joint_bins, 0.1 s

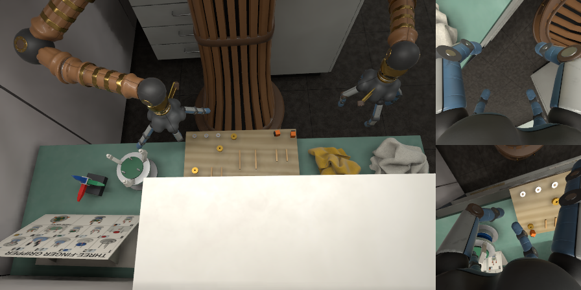R joints 66 69 -114 133 58 -89 43, 443 -222 143, 0 -1 -100, 88 48 0, 31, tips 0 -26 178, 142 0 161, 0 24 178, -147 0 157. L joints -59 -55 67 130 50 -97 104, 340 500 109, 0 0 -100, -1 -100 0, 150, tips 0 85 179, 85 0 179, 0 -84 179, -84 0 179. Torso joints 498. Base. Camera 861 50 1125, -33 -10 -94, -1 99 -10

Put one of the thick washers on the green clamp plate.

123 123 122 124 120 131 133 34 128 127 129 129 128 128 128 129 129 127 128 127 128 128 128 128 128 128 128 196 128 128 128 128 128 128 128 128 128 128 128 128 128 128 128 128
